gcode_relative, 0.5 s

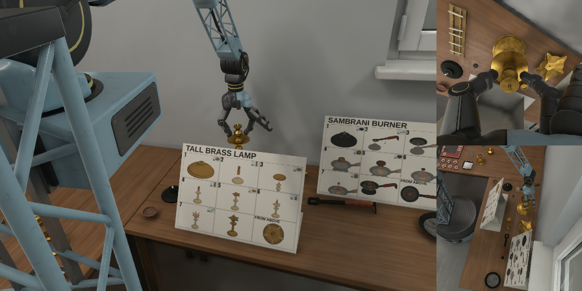R 833 -116 208, -1 0 -100, 31 -95 0, 45, tips 0 -36 176, 30 124 157, 0 33 178, -30 123 158. Camera -279 -336 805, 83 23 -50, 22 -97 -7

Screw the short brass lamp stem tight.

G91 G1 X0.0 Y-0.9 Z0.1 A0.6 B-0.3 C56.9 S45.2
